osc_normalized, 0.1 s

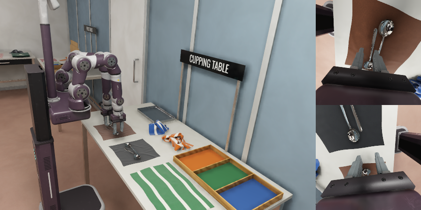R 310 -185 111, 0 0 -100, -100 0 0, 39. L 321 33 71, 0 0 -100, 100 8 0, 29. Base. Camera -288 -1559 885, 52 78 -36, 84 -53 6

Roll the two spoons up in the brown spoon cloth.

[-0.035, 0.115, -0.023, 0.002, 0.007, -0.001, 0.17, -0.042, 0.067, -0.005, -0.001, -0.001, -0.019, 0.33, 0.000, 0.000, 0.000]
